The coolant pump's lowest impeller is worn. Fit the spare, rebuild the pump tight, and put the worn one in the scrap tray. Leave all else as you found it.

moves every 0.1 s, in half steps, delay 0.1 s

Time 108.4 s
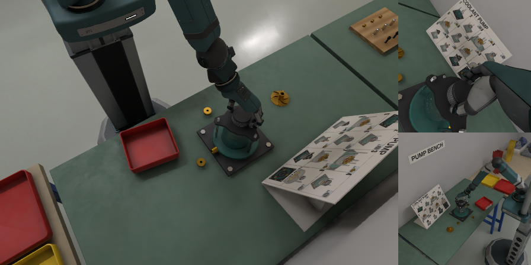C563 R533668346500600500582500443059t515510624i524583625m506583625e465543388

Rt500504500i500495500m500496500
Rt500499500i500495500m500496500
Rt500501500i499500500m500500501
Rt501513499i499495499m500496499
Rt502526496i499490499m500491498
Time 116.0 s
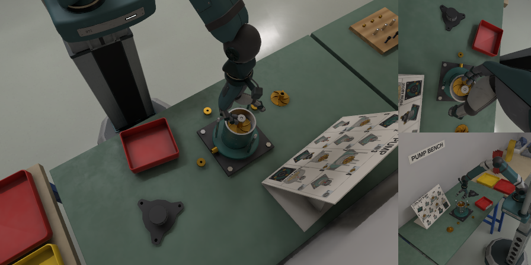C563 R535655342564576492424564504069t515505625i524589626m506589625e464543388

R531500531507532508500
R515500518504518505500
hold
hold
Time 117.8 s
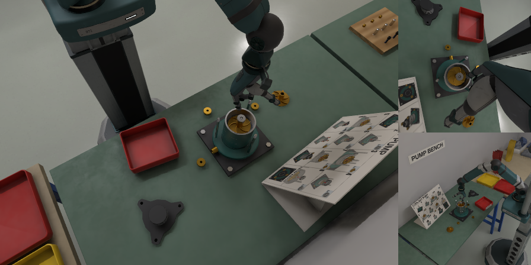C563 R541655348558580483423560523071t515488623i516605624m506543576e470546391

R497530499
R498534501
R503528497
R510516486
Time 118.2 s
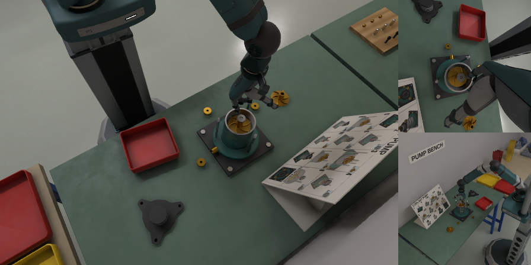C563 R540660347558580483423560523071t515488623i516605624m506544574e472549390

R513504484500482500500
R508502499499436498500
R502502512499398498500
R496500519499382498500i506495503
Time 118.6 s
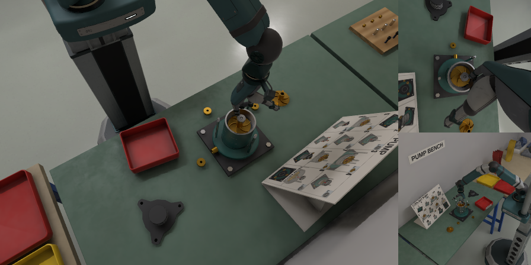C563 R542662347559580495420559507074t515488623i511609621m506544574e473551388

R492500518499378496500i507494503
R488500513499378496500i508493504
R485500510499376496500i509492504
R481500507499376496500i509490505
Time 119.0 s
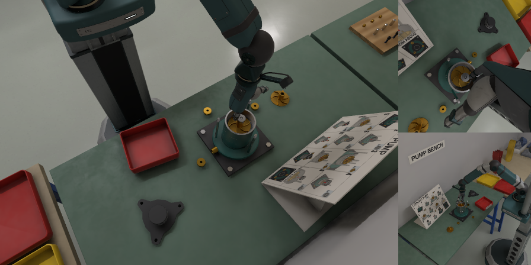C563 R538662353542580543442560445074t515488623i511610621m506544574e471549387

R481500505499378498500i509489505
R478500504499378498500i507487505
R478500504499376498500i505486505
R477502500500376500500i503485505
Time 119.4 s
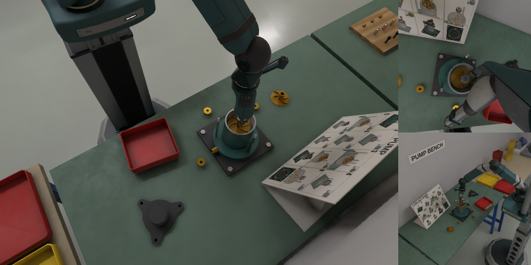C563 R531662354494580560507560421074t515488623i518611622m506544574e470550385

R477502496500378500500i502484505
R477500491501378502500i502483505
R477500485501378502500i500483505
R481502479501380504500i498483505
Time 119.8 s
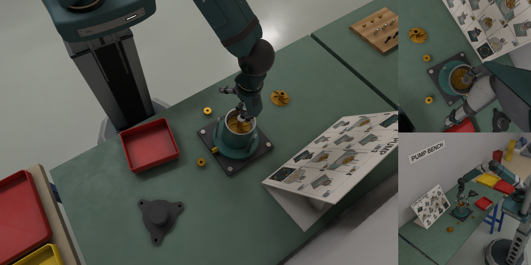C563 R526662351451581532568559456073t515488623i522609623m506544574e470551384

R486500475501380504500i496483505
R491500471501380502500i495483504
R497502469501382502500i494484504
R503500469501382502500i492485503
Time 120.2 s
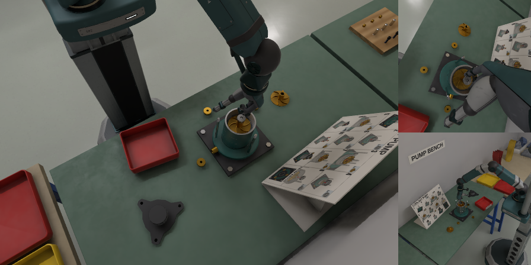C563 R524662345443580481576560525071t515488623i524605624m506544574e472553385

R513498467500382500500
R523496470499382498500i491495500
R531496480499382498500i492503499
R537496490499382498500i492508497
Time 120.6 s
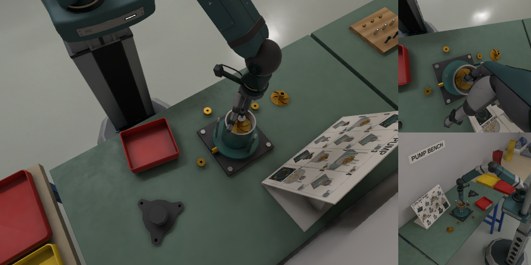C563 R527663338478580444528560575064t515488623i520589628m506544574e473554384

R539494496499382498500i492512496
R543496505499380496500i491514495
R526496507499418496500i490515494
R486494492499510498500i490517493
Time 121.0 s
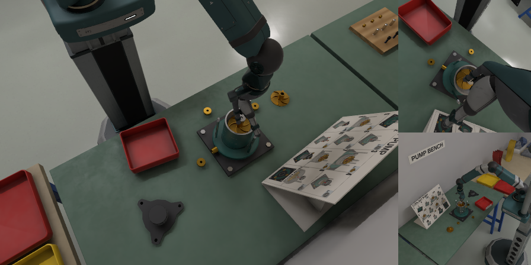C563 R535662336530580448459560569065t515488623i519592628m506544574e473554385

R457490488500586500500i489518492
R450484508500616500500i492517492
R459484528500622500500i495515493
R474488540500622500500i497511494
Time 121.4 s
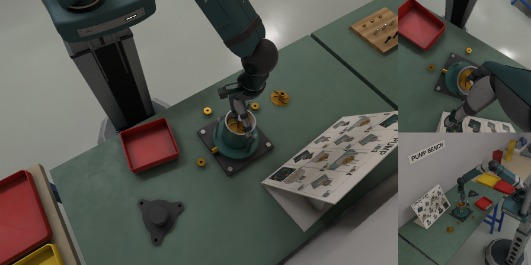C563 R528661335509580440489560579071t515488623i510604623m506544574e470551385

R488494541501620502500i503500500
R498496539501620502500i505496503
R507500536500620500500i505495503
R518502530500620500500
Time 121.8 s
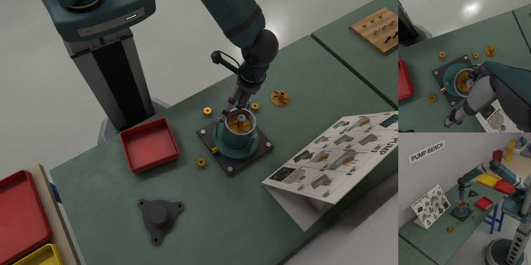C563 R523659344458580457555560558072t515488623i512607623m506544574e470549387

R523502521500618500500
R527500513500618500500
R524500506500618500500
R521500499500620500500
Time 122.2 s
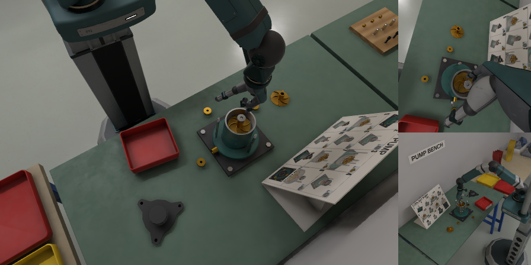C563 R527659351440580505579561494072t515488623i515606624m506544574e472552386

R517500494499620498500
R512500491499618498500
R507500491500600500500
R504498494500556500500
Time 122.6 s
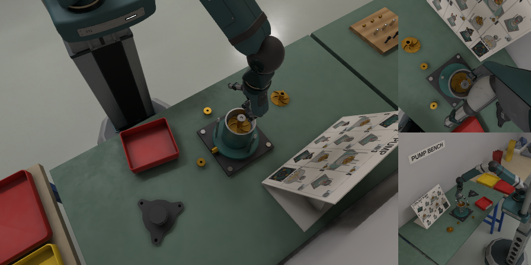C563 R532659352466580550545560434072t515488623i515606624m506544574e471552384

hold
hold
hold
R499500496500548500500
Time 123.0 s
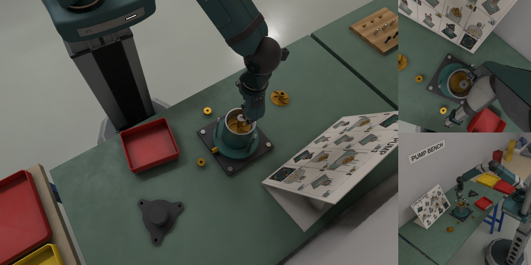C563 R533659351479580556528560425072t515488623i515606624m506544574e471552384

R498500494500598500500
R497500497500618500500
R498500501500618500500
R501500504500618500500
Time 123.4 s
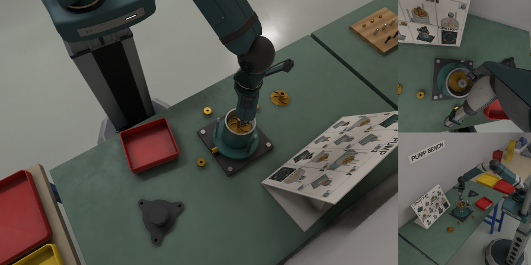C563 R534659351513580559482560422072t515488623i515606624m506544574e469549385

R505502507500618500500
R508506505500620500500
R511510502500620500500
R518512497500618500500
